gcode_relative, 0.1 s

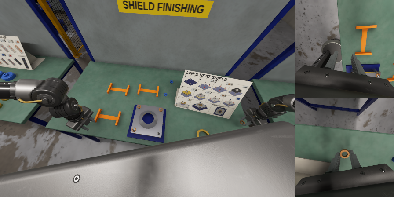R 250 -733 44, 0 0 -100, -100 0 0, 29. L 362 279 192, 0 0 -100, 82 -57 0, 42. Base. Head -10 58. Camera 119 -13 773, 52 -9 -85, -17 -98 0

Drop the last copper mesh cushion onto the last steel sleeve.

T1 G91 G1 X0.8 Y21.5 Z5.2 A-0.1 B-0.1 C0.4 S0.1
